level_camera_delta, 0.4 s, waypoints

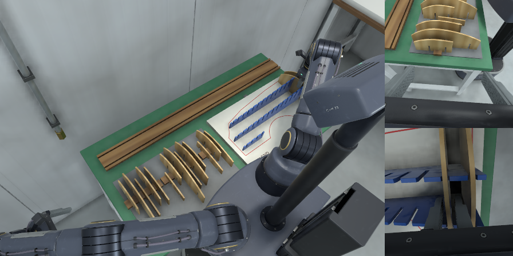R 616 1102 1033, 0 100 -1, 79 1 61, 18. L -321 980 270, 61 64 46, 61 0 -79, 110. Base. Camera 1191, 5 83 56, 100 -5 0

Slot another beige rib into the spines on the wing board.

R500495501500500500498 L500500500 B500500500
